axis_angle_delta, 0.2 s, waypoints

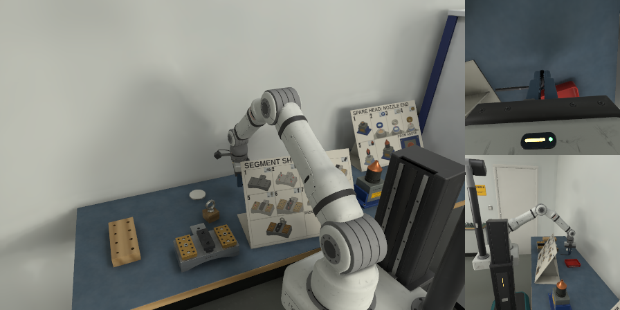R -16 -644 58, -4 -2 -100, -38 -93 4, 5. Base. Camera 543 343 806, -41 -78 -47, -88 47 0

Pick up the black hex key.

position: 2.5 -1.0 2.4; rotation: -0.26 0.93 -0.24 6.2; gripper: 0.0
base: 0.0 0.0 0.0
